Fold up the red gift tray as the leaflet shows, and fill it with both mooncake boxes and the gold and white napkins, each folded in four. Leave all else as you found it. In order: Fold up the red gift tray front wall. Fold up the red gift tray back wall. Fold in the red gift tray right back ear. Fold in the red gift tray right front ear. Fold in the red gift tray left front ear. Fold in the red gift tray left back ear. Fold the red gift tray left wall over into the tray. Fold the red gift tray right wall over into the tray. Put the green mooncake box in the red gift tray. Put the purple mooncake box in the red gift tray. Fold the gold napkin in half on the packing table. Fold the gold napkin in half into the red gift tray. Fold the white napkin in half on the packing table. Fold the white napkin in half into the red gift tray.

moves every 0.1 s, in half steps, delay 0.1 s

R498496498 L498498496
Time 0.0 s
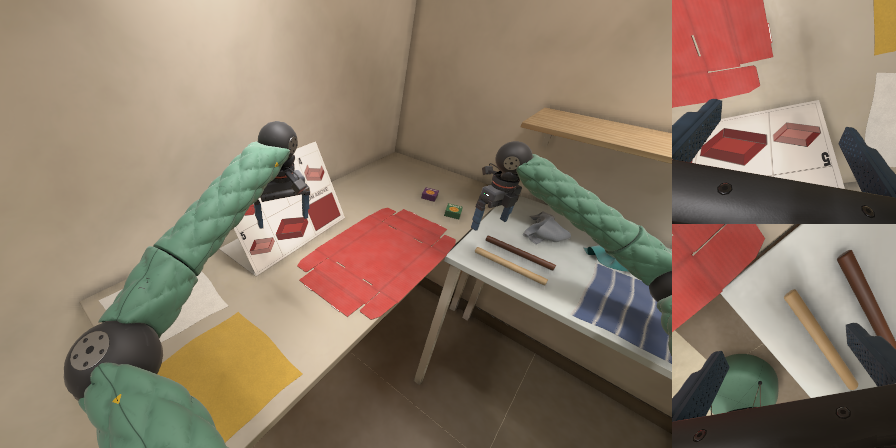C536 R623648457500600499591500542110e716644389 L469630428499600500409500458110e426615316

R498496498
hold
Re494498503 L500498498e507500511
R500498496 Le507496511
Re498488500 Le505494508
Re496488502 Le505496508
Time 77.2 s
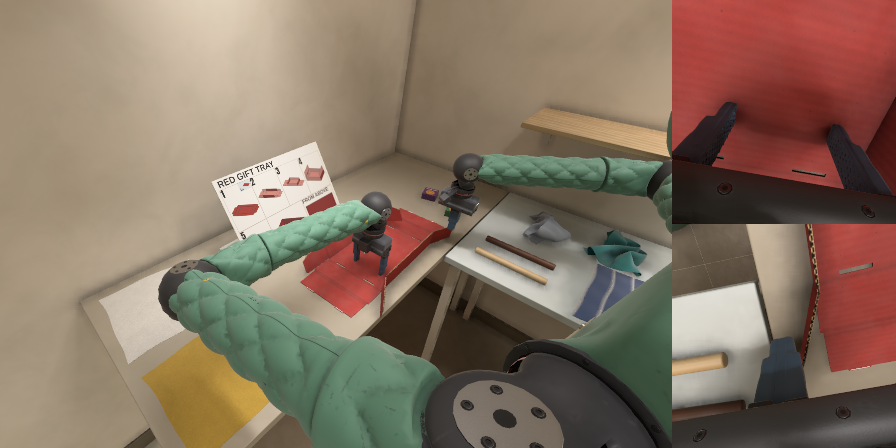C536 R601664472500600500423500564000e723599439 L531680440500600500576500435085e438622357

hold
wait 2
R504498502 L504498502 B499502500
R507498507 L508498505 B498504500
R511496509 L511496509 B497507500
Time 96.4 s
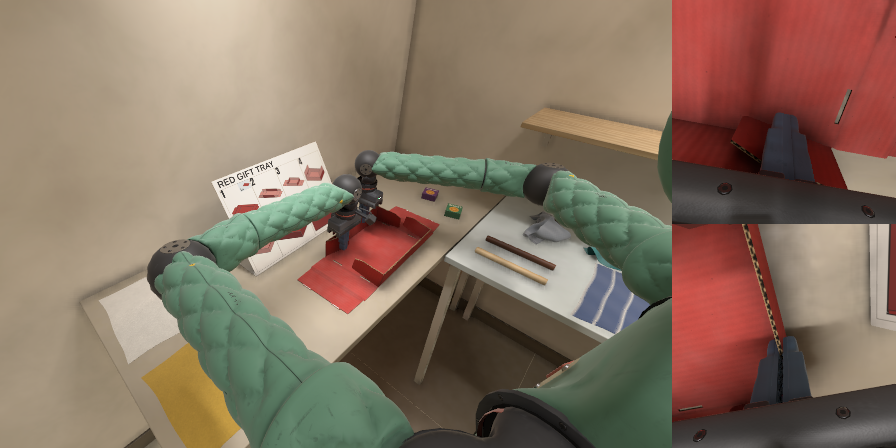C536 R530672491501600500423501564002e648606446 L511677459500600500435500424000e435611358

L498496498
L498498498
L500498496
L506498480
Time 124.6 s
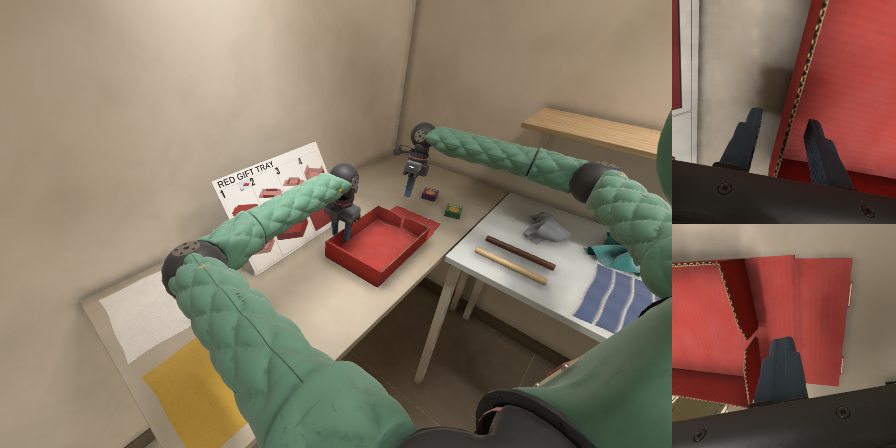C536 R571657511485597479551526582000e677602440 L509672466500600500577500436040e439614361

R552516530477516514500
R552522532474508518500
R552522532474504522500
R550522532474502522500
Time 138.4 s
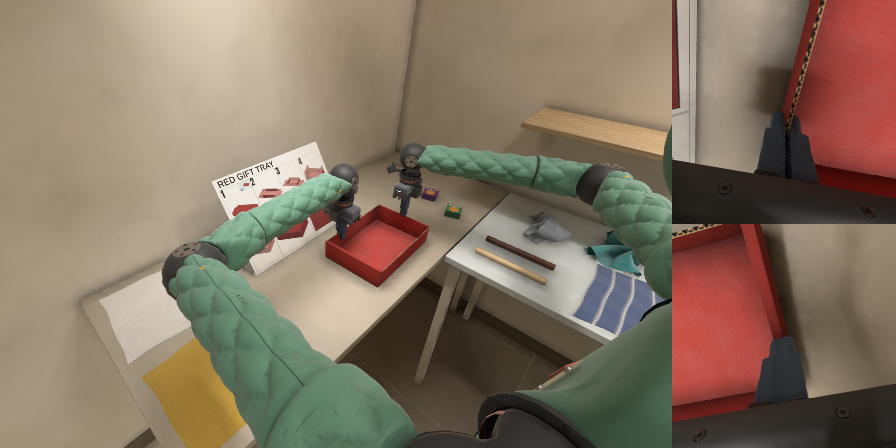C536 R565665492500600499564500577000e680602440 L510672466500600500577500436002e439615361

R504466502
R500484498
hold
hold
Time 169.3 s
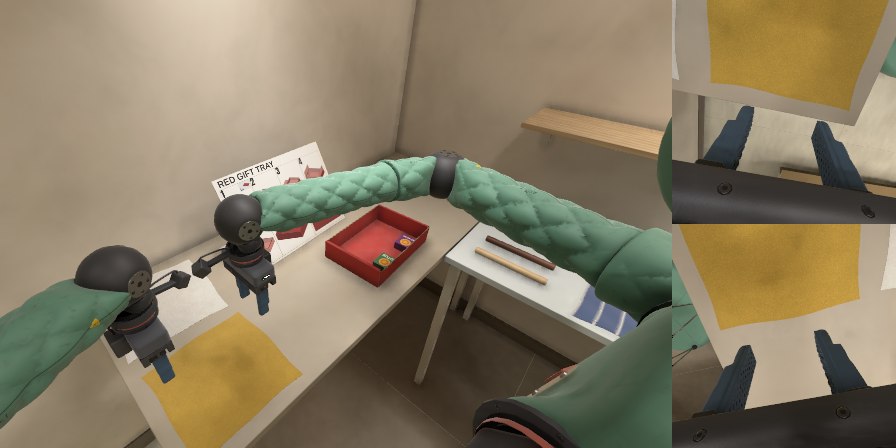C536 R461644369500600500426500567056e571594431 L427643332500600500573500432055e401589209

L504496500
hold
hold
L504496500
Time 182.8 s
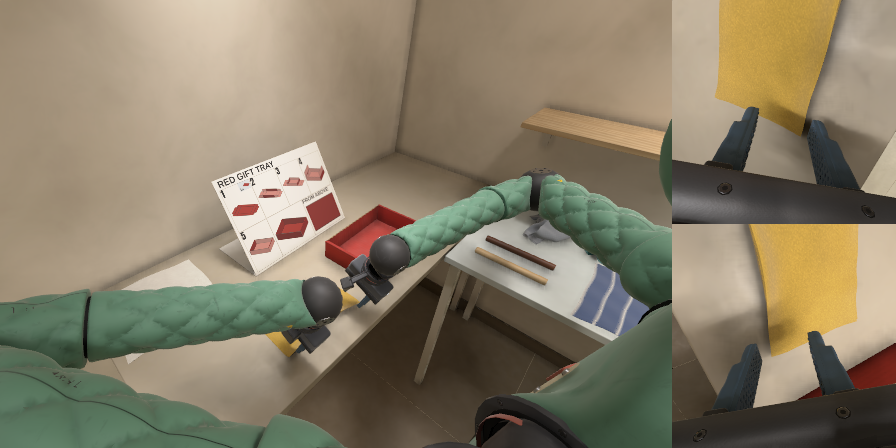C536 R518671402473593526432462563045e644610445 L480671368472593524569537437047e395582292

R508454495494518503500 L485454517492482479500
R506458497496518504500 L485458517492482481500
R504476496 L491472509
R502488498
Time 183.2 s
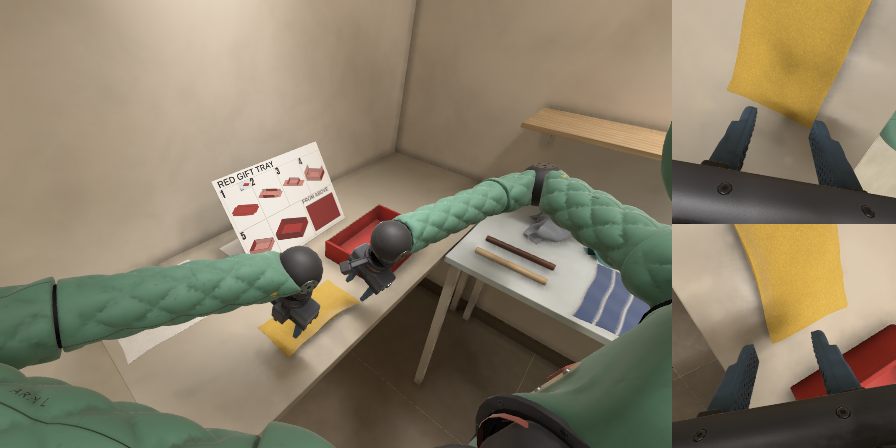C536 R519663401474593525441464572051e644607446 L477663371483597515580523444050e393577285

L502496500500500500500
hold
R502498498498502502500 L502498500500496500504
R498498494496514506500 L500500506498484498500
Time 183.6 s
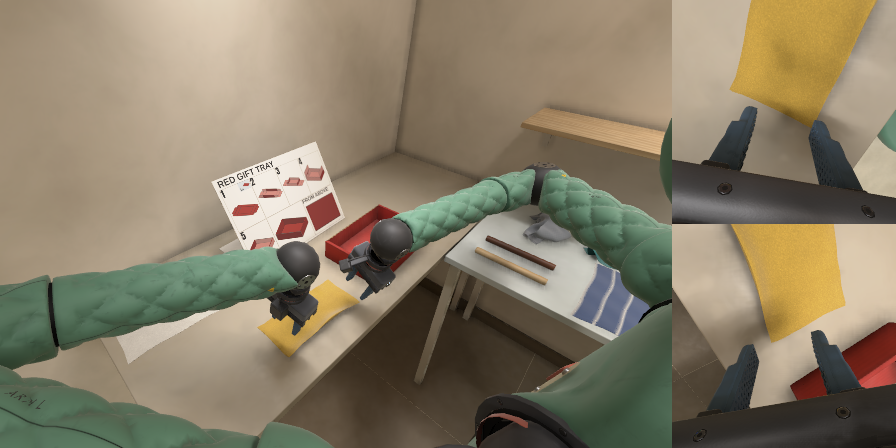C536 R519663401474593525441465572051e644606446 L477662371484598515580522444050e393576284

R497500492493526509504 L495500516498472496500
R495500490491532511500 L492500521498466494500
R495500490491534511500 L492500521498464494500
R493498489491534511500 L494500520498464494500e506502525
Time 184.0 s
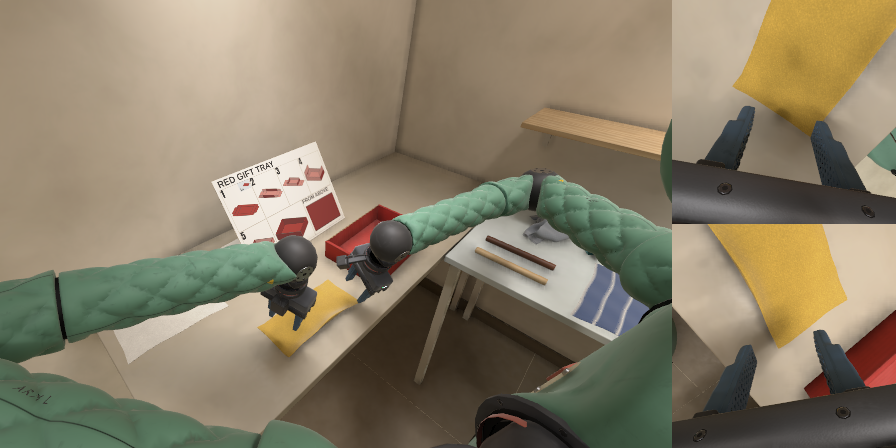C536 R517663399473593524457466584055e643610445 L475663374485598511590518461054e394577286

R493500489491534513500 L496500520498464494500
R491500489491532513500 L496500522498464494500
R491500489491532511500 L498500522498462494500
R489502489491534511500e484528495 L500500522498462494500
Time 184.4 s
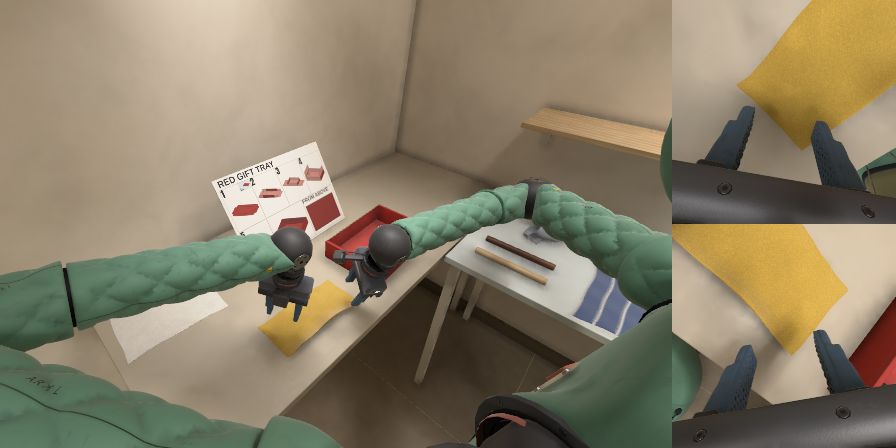C536 R515663397471592525481469593055e642617444 L474664379487599506598514485054e394577290

R487502487491534511504 L500500524498464494505
R485502489491532513500 L502502524498466494500e506504527
R485502489491532513500 L504502524498466494500
R485504487491534511500 L508504525498464494500
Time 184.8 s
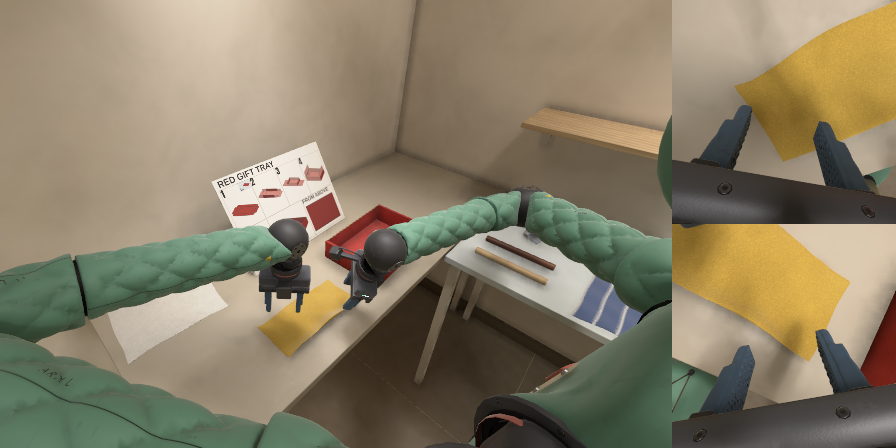C536 R512665395469592526506475597059e638622443 L474665384491600501599509511059e395579294

R481502486491532511500 L510504525498464494500
R479504488491532511500 L510506527498464494500
R479506488491532511500 L510504529498464496500
R477506486491534513500 L514504529498464496500
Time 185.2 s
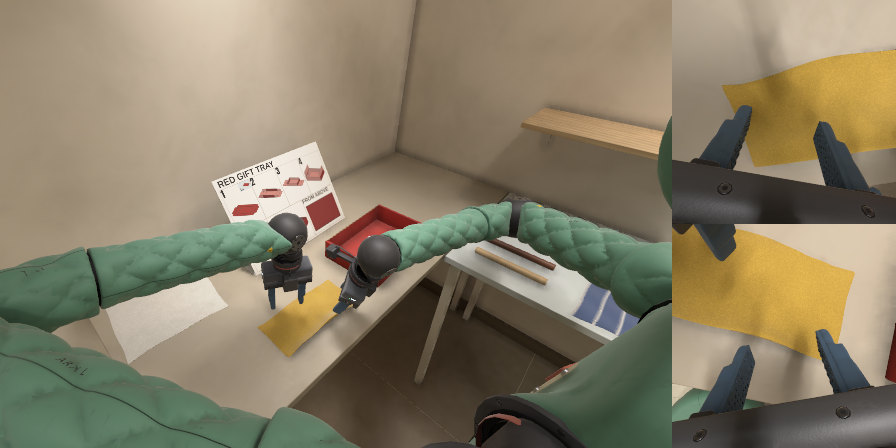C536 R508666393468591527531482594059e633630441 L475666390495600498593505536059e396580299

R477506486491534513500 L514506529498464494500e511508535
R475506484491534511500 L516506529500464494500
R475506486491532511505e469534483 L514504529500464494504
R473506486491532511500e469534483 L516506527498464494500
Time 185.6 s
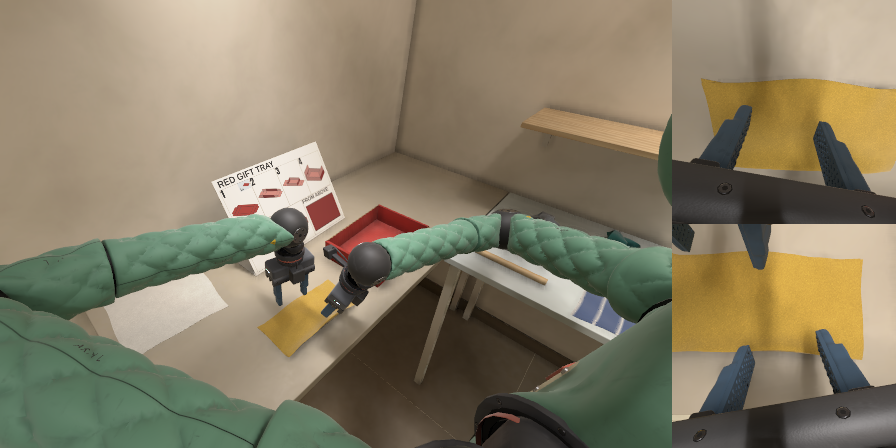C536 R502668390468590529553492584059e627638437 L478668396500600497581502558059e398581304

R473510488491532511496 L516510529498464494500
R477528488495520508500 L516528521500478496497
R487544493 L515546509500492498500
R492544495 L512544501
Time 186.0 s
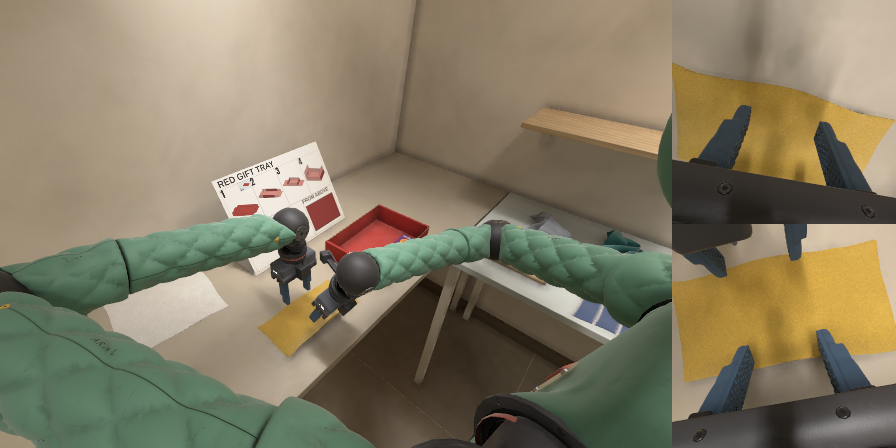C536 R497672388467590530567499574060e621645434 L480672401504600496568500573060e400585309

R496534498500500502500 L510534499
R500524498 L506522498
R502518498 L502516498
L502508498
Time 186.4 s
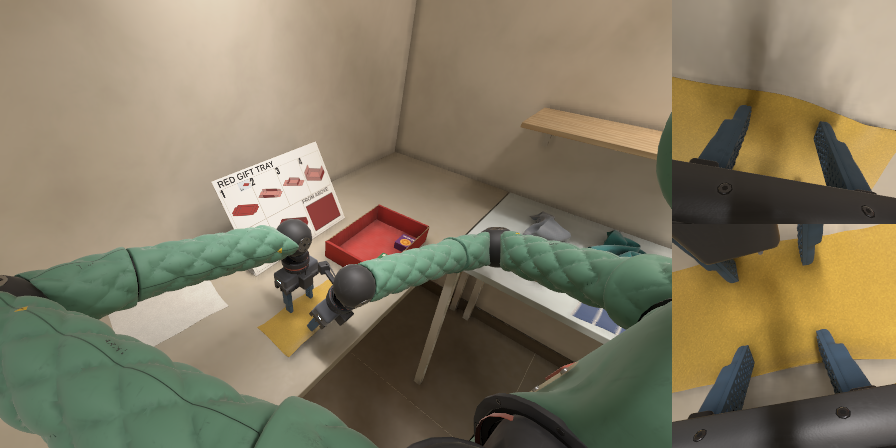C536 R496680388467589530567500574060e622650431 L482680401505600496568500573060e401589311

hold
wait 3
R502498500500500500491 L502498498500500500490
L502498498500500500490
L502498500500500500490
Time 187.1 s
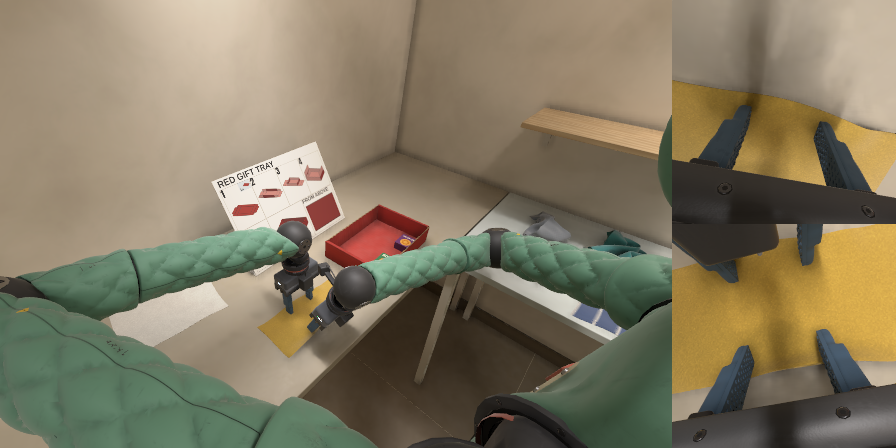C536 R496680388467589530567500574060e622650431 L482680401504600496568500573060e401590311

L502498500500500500503
hold
hold
R502498498500500500493 L502498498500500500490
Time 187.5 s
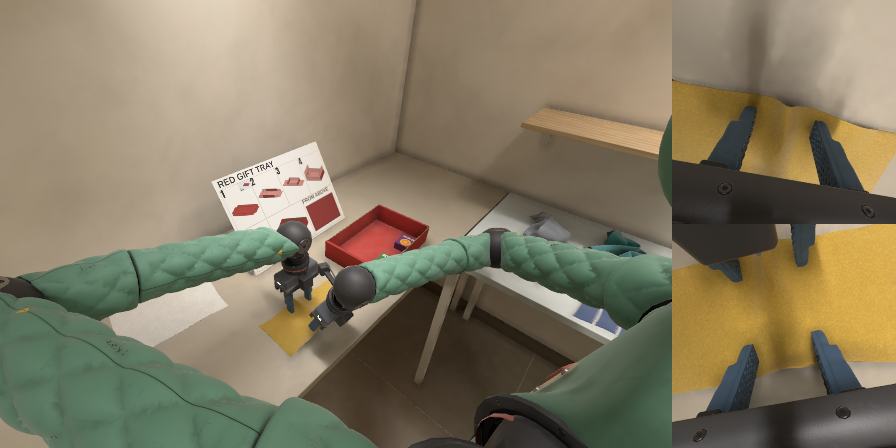C536 R496680388467589530567500574051e622650431 L482680401505600496568500573053e401590311

L502498498500500500490
L502498498500500500490
hold
R502498498500500500493 L502498500500500500494
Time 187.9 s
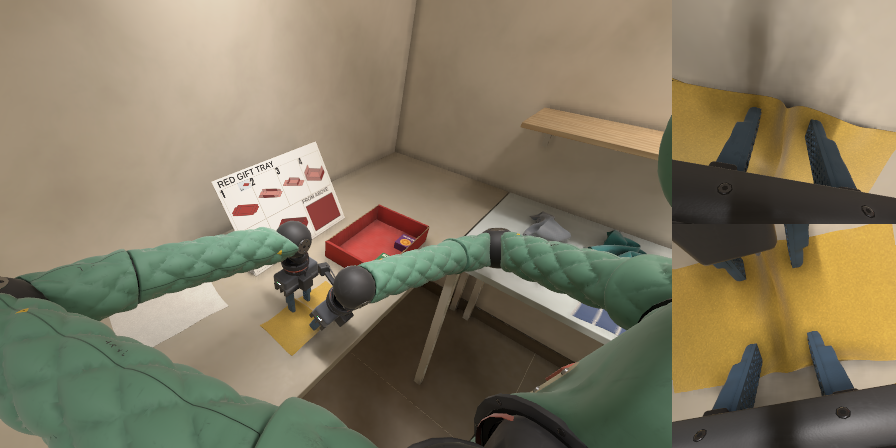C536 R496680388467589530567500574044e622650431 L482680401505600496568500573043e401590311

hold
hold
hold
R504498500500500500492 L502498498500500500492
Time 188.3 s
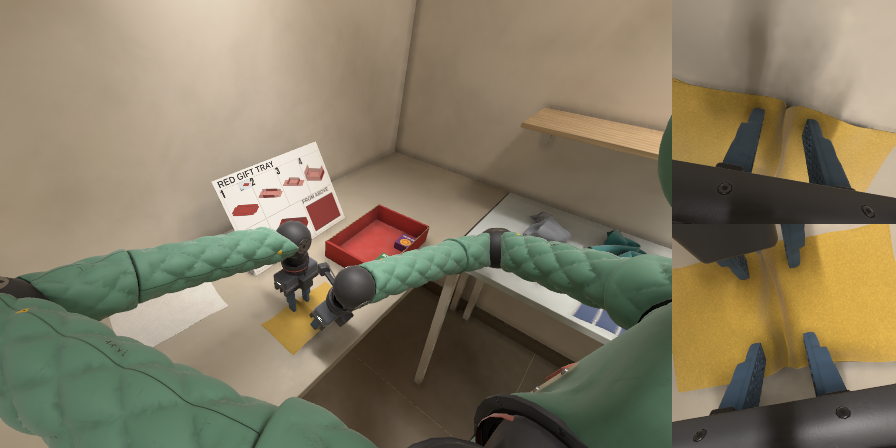C536 R496680388467589530567500574037e622650431 L482680401505600496568500573037e401590311

hold
hold
R502498498
R502498498500500500493 L502498500500500502492
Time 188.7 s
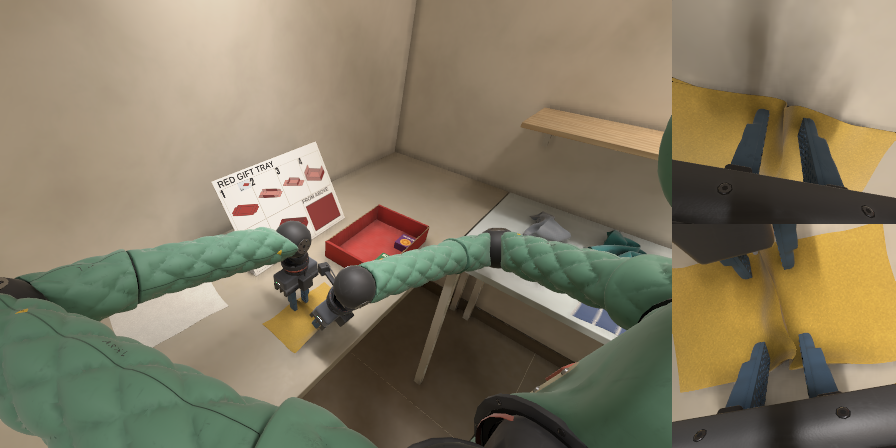C536 R496680388467589530567500574029e622650431 L482680401505600496568500573029e401590311

hold
hold
hold
R502498498500500500492 L502498498502500500493
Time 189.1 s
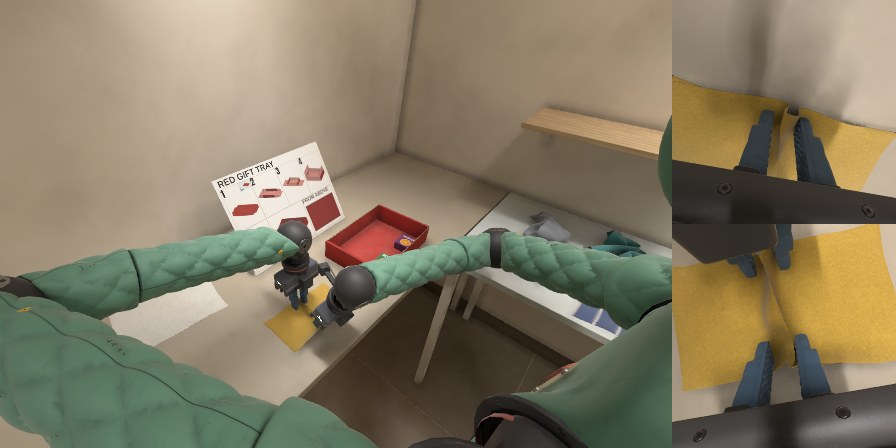C536 R496680388467589530567500574022e622650431 L482680401504600496568500573021e401590311

hold
hold
hold
R502498500500500500494 L502498500500500500494
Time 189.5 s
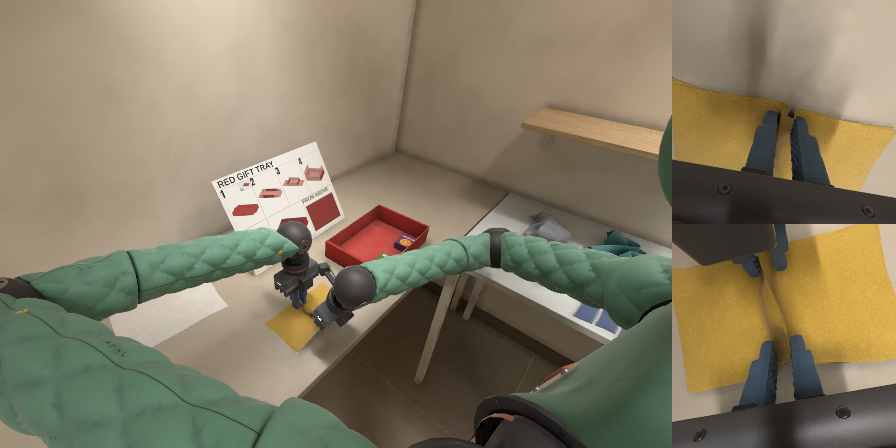C536 R496680388467589530567500574015e622650431 L482680401504600497568500573014e401590311

hold
hold
hold
R502498498500500500495 L502498498500500500495
hold
